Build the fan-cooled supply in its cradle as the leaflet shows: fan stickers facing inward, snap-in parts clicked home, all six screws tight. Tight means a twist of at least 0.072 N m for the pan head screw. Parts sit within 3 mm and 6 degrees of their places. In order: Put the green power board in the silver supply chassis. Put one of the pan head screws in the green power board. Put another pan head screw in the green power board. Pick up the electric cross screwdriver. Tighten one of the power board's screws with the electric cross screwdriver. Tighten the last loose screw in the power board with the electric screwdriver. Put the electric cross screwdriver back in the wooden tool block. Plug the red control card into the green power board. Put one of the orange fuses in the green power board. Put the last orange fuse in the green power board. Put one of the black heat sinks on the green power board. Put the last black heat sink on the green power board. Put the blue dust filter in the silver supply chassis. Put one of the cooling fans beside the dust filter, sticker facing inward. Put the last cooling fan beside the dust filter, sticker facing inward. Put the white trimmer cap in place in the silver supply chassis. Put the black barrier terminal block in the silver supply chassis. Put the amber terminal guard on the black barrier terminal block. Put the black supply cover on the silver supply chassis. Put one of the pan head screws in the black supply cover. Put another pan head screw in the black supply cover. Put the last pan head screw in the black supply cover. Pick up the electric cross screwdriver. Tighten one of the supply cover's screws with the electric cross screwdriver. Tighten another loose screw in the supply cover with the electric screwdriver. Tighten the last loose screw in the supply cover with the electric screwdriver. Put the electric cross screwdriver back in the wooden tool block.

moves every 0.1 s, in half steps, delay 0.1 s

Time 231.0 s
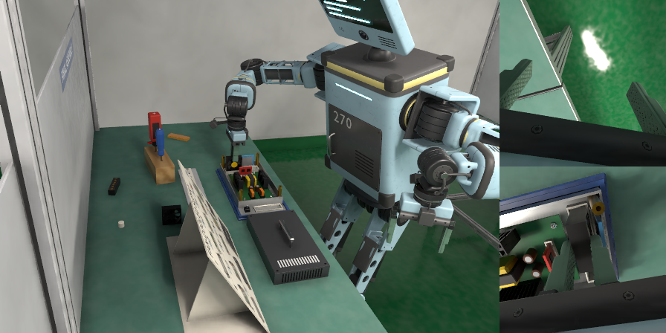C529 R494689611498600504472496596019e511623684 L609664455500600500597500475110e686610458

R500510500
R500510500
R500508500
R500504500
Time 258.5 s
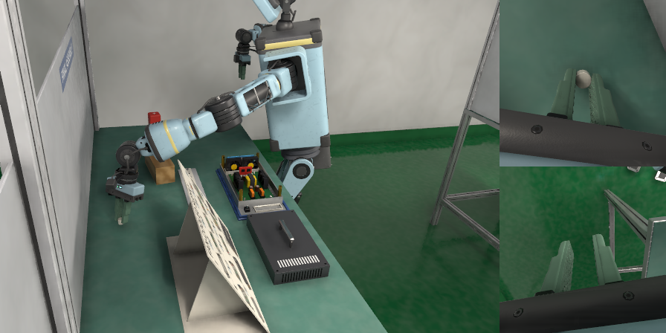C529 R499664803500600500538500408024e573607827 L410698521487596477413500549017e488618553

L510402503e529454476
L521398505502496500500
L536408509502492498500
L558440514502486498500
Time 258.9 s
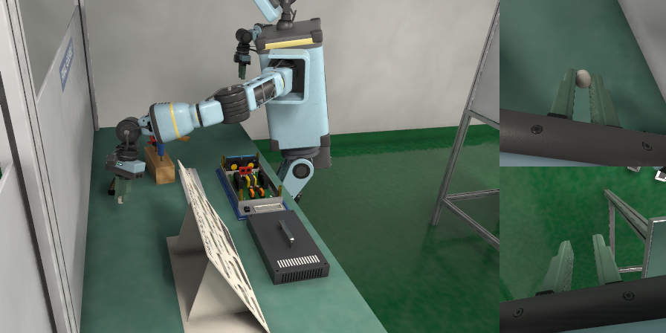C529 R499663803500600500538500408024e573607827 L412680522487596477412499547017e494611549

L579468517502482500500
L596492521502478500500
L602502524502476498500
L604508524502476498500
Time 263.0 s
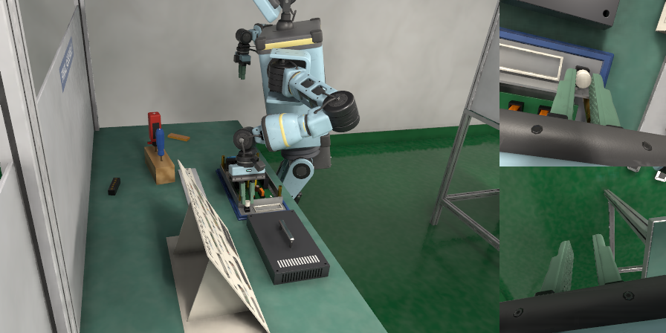C529 R499664803500600500538500408024e573607827 L509697546507597475404500472017e574612547

L500510500e500508500
L500510500
L500510500
L500514500
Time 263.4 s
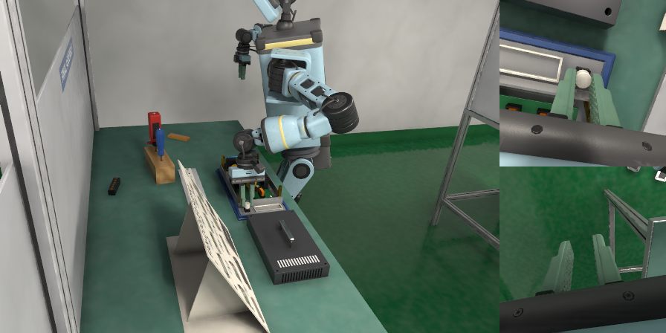C529 R499664803500600500538500408024e573607827 L509698546507596475404500472017e573613547

L500514500
L500514500
hold
hold
L500506500502500500514
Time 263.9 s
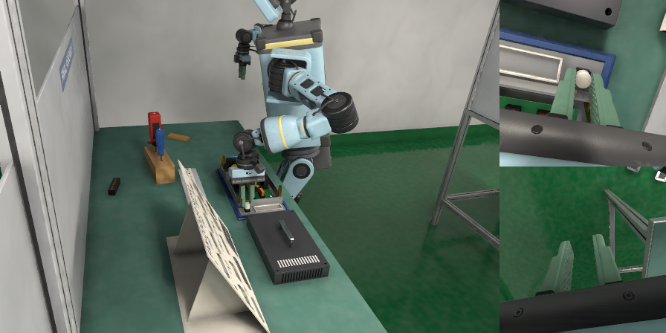C529 R499664804500600500538500408024e573607827 L509699546507596474404500472017e573613547

L500500500502500500506
hold
hold
hold
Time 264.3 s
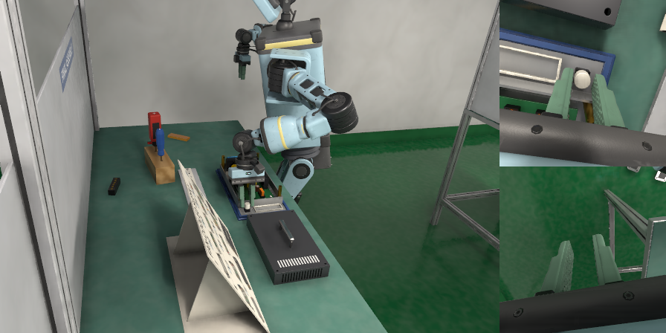C529 R499664803500600500538500408024e573607827 L508699546507596475404500472023e573612547

hold
hold
hold
hold
L500474500e513496506
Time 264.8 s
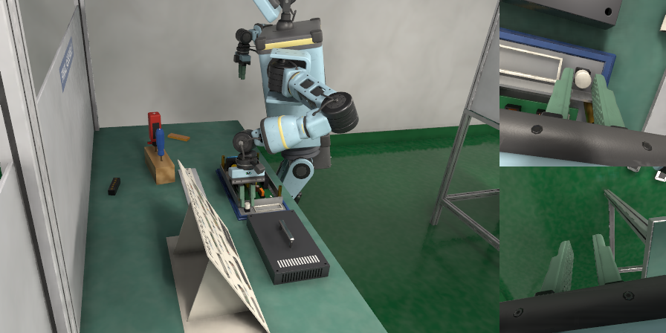C529 R499664803500600500538500408024e573607827 L509699546507596475404500472023e573612547

L500452500e519492509
L500462502
hold
hold
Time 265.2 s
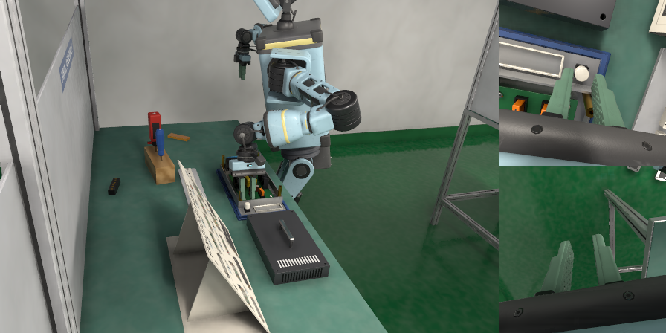C529 R499664803500600500538500408024e573607827 L509692546507597475404500472023e576611548

hold
L484478504501496504540
L465458509501490506540
L436458517503480510540e459516479
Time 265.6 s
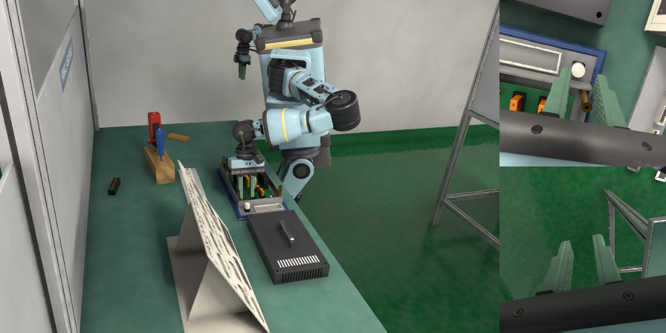C529 R499664803500600500538500408024e573607827 L506689547506597475405498470034e575611548

L410468522506472513540e433528471
L396478524506468515540e413524467
L393486527506466515538e403514469
L393492529506466517500e400506475
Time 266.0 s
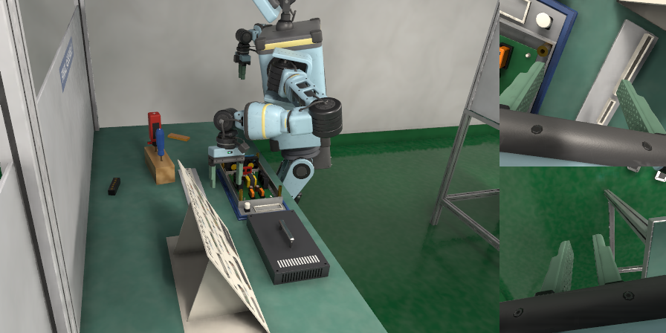C529 R499664803500600500538500408024e573607827 L484682552501598480415490448099e557616541

L393494529506468517500e401496481
L393496527508468515500e397492488
L393496527508466515500
L393494527508466515500
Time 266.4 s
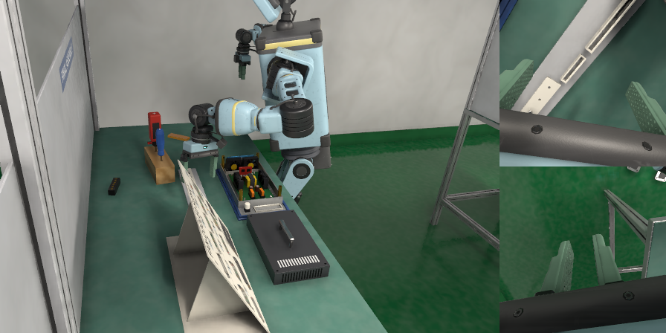C529 R499663803500600500538500408024e573607827 L461681558494599484433485428108e534614538

L395496526510468515500
L393494529510468515500
L393494529510468515500
L393494527512468513500
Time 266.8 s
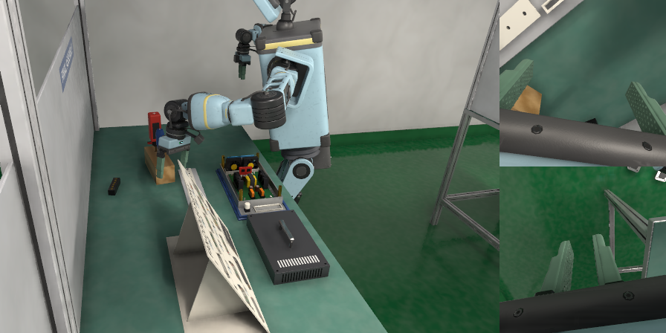C529 R499664803500600500538500408024e573607827 L438680564488599489454484412108e514609540

L393494527512468513500
L393496529512466513500e414480536
L395498528512466513500e415482542
L395500526512468513500e419490545
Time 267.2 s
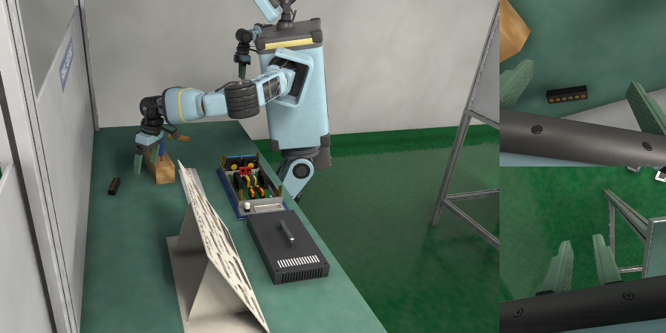C529 R499663803500600500538500408024e573607827 L414679570481598494479490403108e495605548

L397514526514468510500e422502551
L402532523514470510500e427514554
L416548520512474511500e435524553
L445558514507484507500
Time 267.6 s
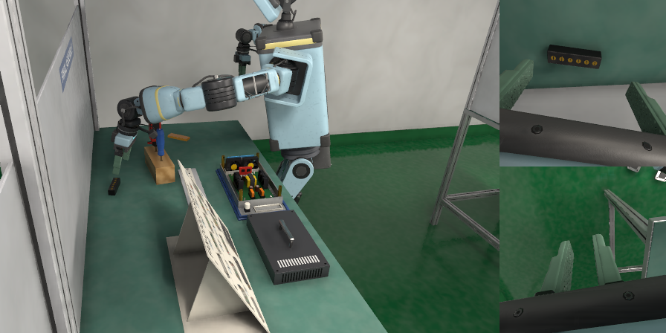C529 R499664803500600500538500408024e573607827 L393685575476597498502498400108e478608560

L475554505503492504500
L492534499
hold
hold
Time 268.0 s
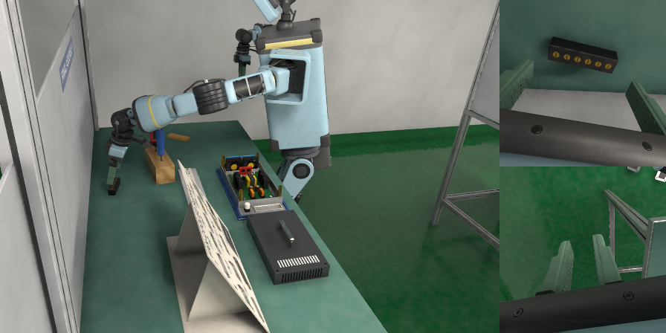C529 R499663803500600500538500408024e573607827 L390693576474597498506500400108e475612564

hold
L500526502
L498548502500502500500
L498556502
L498546500
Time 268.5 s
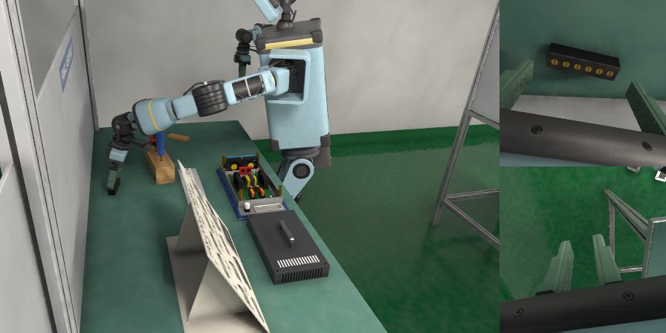C529 R499664803500600500538500408024e573607827 L390699576474597498505500400108e473616566

L500528500
hold
L500500500
hold
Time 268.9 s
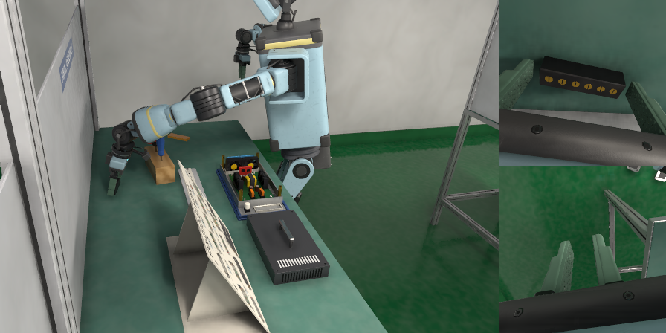C529 R499664803500600500538500408024e573607827 L389704576474597498505500400108e473618567

L502500500500500500460
L500500500500500500460
L500500500500500500460
L500500500500500500460
L500500500500500500490
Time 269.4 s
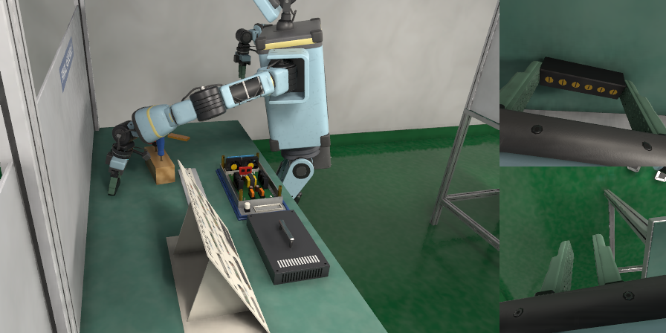C529 R499664803500600500538500408024e573607827 L390704576474596498505500400089e473618567

L500500500500500500490
L500500500500500500490
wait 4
L500492500
L504482499
L523466493500502498500e519472475
L547456488499506494500e537462459
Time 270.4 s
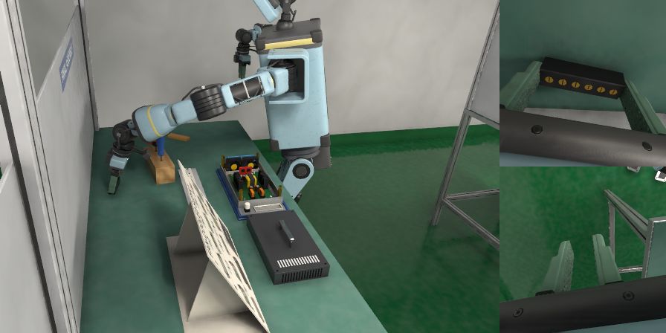C529 R499664803500600500538500408024e573607827 L390701576474597498505500400089e475615564

L570450480499510492500e557464444
L584454478499510492500e571472440
L574462480499508492500e562480453
L561472486499508492500
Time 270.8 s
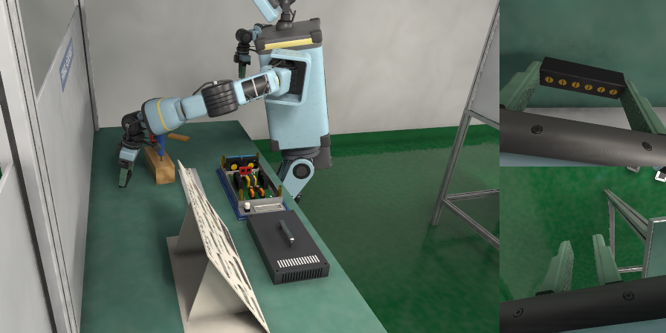C529 R499664803500600500538500408024e573607827 L403693572478597499499499400089e484609555

L561474490499508492500
L571470490499510492500
L588462494499512492500
L601458500499512490500
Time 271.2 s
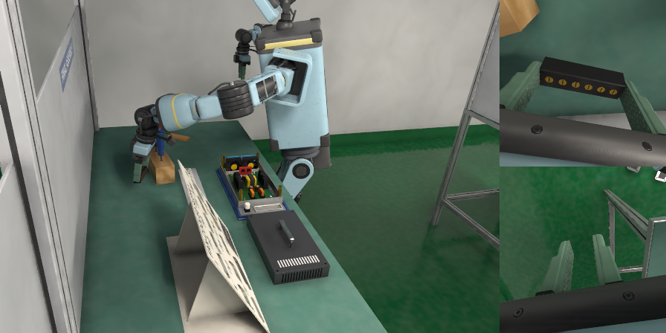C529 R499664803500600500538500408024e573607827 L420685570484599500491498400089e501608545

L604454508499514490500
L603454514498514488500
L602456520498514488500
L602456524498514488500
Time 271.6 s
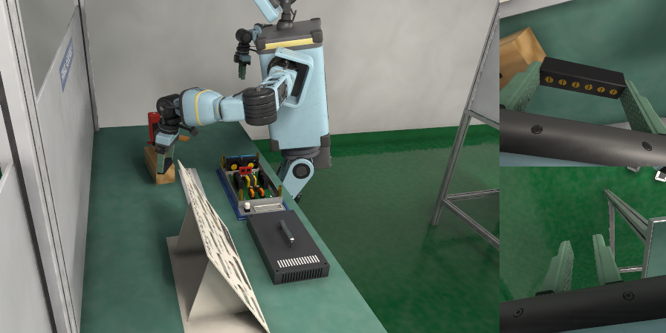C529 R499664803500600500538500408024e573607827 L442676572490600500481498402089e518609539

L603456528500514488500e568516493
L597458529501512490500e559518492
L580464527501510492500e546518498
L562472522499508492500
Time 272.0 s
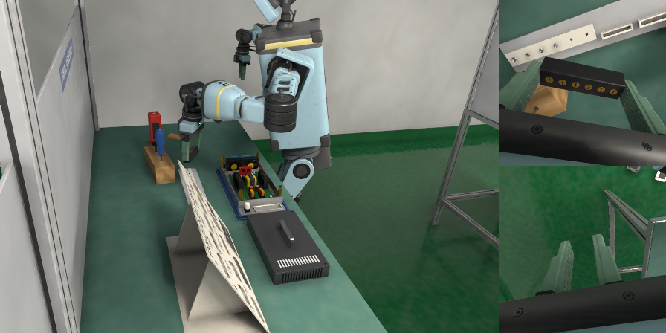C529 R499664803500600500538500408024e573607827 L463666578497600500472499404089e532613538

L534486512
hold
L500500500
L500500500
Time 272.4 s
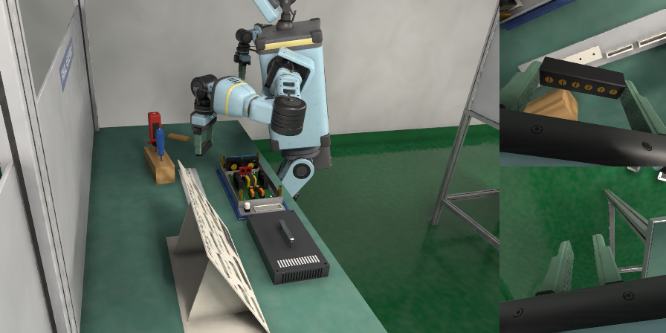C529 R499664803500600500538500408024e573607827 L469664580500600500469500405089e533613538

hold
B498503502
B496507506
B493511510
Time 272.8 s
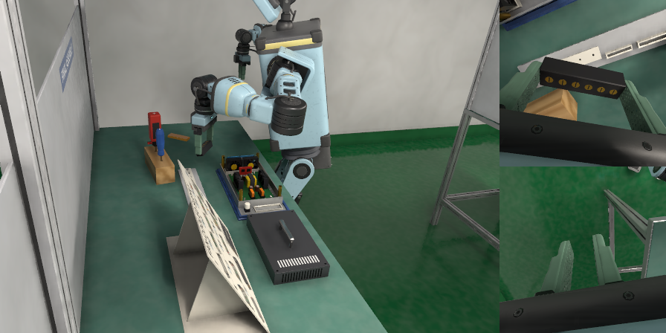C529 R499664802500600500539500408024e573607826 L470663579500600499470499405089e535613536

B491515513
B488519517
B485523520
B483527524
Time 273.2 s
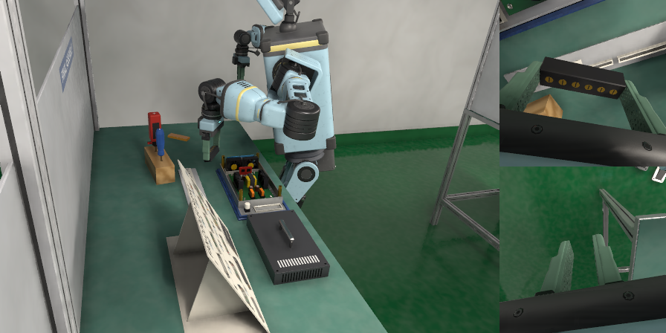C529 R497664791500600500543500410024e570607818 L479664566500600499475500403089e546613527

B481529526
B480532528
B478534530
B477535532
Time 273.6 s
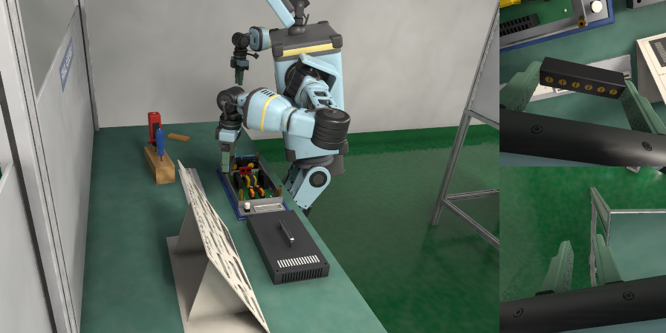C529 R495664771500600500551500414024e565607805 L497664546500600500483500401089e566613513

B476536533
B476537533
B476537533
B477537533
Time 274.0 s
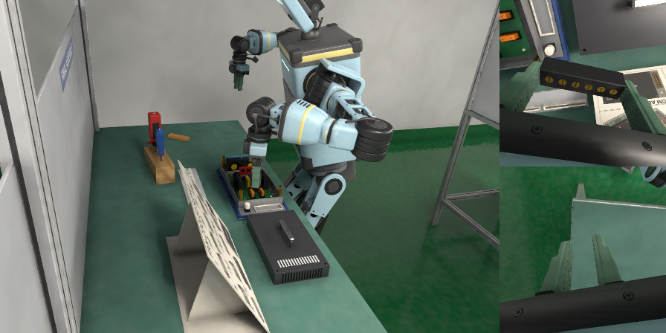C529 R495664751500600500558500419024e562607793 L516664527500600500491500400089e585614502

B477536532
B478534531
B479532529
B481529526
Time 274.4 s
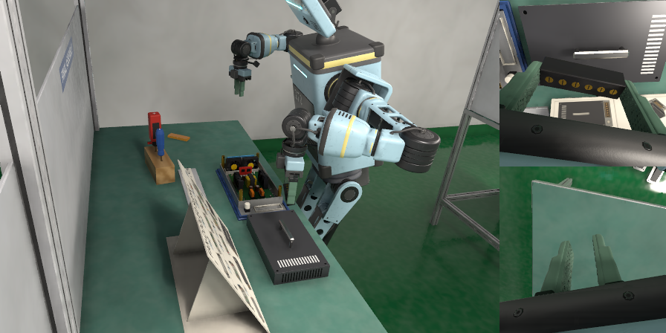C529 R497663727500600500566500425024e559607774 L542664506500600500502500400089e617614488

B483526523
B486523520
B488520518
B490515514
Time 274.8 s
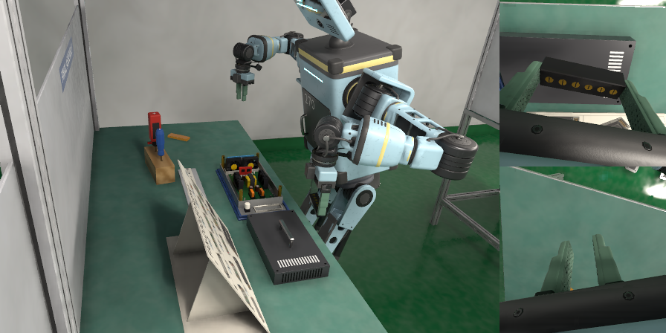C529 R499663714500600500571500429024e559607765 L557664496500600500508500400089e631614482

B493511510
B496507506
hold
hold
